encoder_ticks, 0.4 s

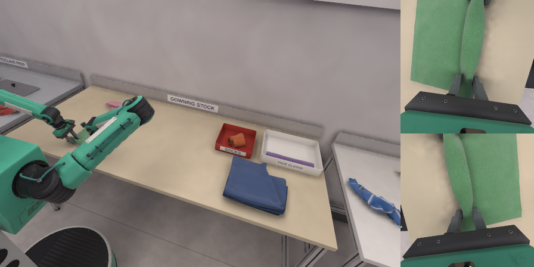R joints 115 26 -128 119 -95 44 2, 511 -57 19, 20 22 -95, 98 -2 20, 27. L joints 107 42 -118 123 -99 54 -11, 509 123 18, 20 -23 -95, -98 3 -21, 28. Torso joints 530. Base. Camera -243 -822 901, 76 17 -62, 27 -96 7
3361,2344,595,3406,962,2547,2075,27,3263,2522,701,3443,924,2663,1928,28,530,0,0,2048

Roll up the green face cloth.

3360,2344,595,3405,963,2547,2074,16,3262,2521,701,3442,924,2662,1928,20,530,0,0,2048
